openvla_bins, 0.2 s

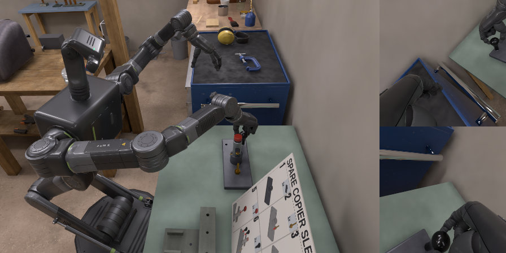R 217 33 1075, 6 76 65, 90 -33 30, 16, tips 14 27 124, 15 70 125, 6 45 63, -10 43 56, -22 42 52. L 70 -270 1196, 5 77 64, -95 -15 26, 96, tips 15 12 123, 21 -106 124, 4 -106 125, -13 -107 122, -28 -104 102. Base. Camera 1617, -6 -77 -64

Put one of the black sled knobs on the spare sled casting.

128 128 128 128 128 128 59 124 122 129 131 133 129 128 128 129 128 127 129 128 128 129 128 128 128 128 128 128 255 128 128 128 128 128 128 128 128 128 128 128 128 128 128 128 128 128 128
